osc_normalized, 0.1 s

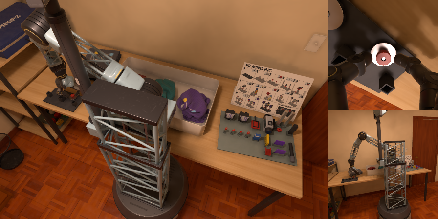R 197 658 49, 1 0 -100, 58 -82 1, 38, tips 0 -31 175, 30 116 164, 0 30 178, -30 112 167. Base. Camera -507 -310 1181, 57 22 -79, 36 -93 0

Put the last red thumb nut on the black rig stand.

[0.000, 0.000, 0.013, 0.000, 0.000, 0.000, 0.50, 0.000, 0.000, 0.000, 0.000, -0.008, 0.013, 0.000, 0.000, 0.000, 0.000, 0.026, -0.021, 0.000, 0.000, 0.000]
